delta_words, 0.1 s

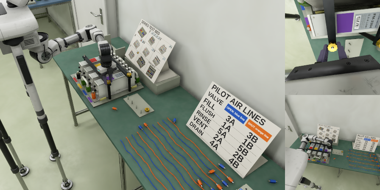R -209 930 1258, 0 100 0, 76 0 66, 29. Base. Camera 1082, 0 64 77, 100 -1 0

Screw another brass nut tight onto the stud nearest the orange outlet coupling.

R near 1 tipaway 0 open 13 B500500500
